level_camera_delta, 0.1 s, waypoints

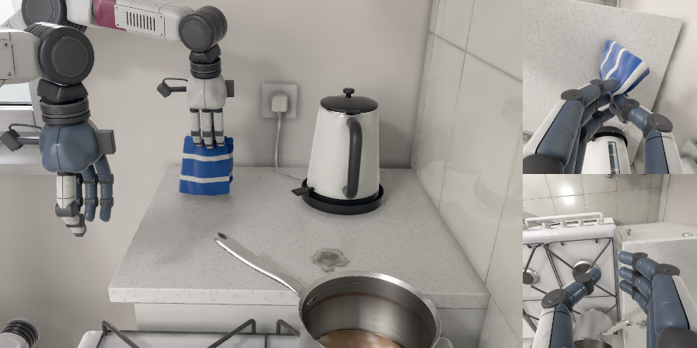R -254 353 624, 1 100 0, 2 0 100, 22, tips 0 -21 145, 23 19 146, 0 19 146, -23 19 147. L -107 367 975, 0 99 14, 1 -14 99, 2, tips 0 14 144, 23 1 145, 0 -6 147, -23 3 145. Camera 1416, 0 41 91, 100 0 0

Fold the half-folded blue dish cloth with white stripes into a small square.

R500500500500500500499t500499501i500499501m500500500r500500500 L500499500500511501498t500494498i500501500m500504498r500500500
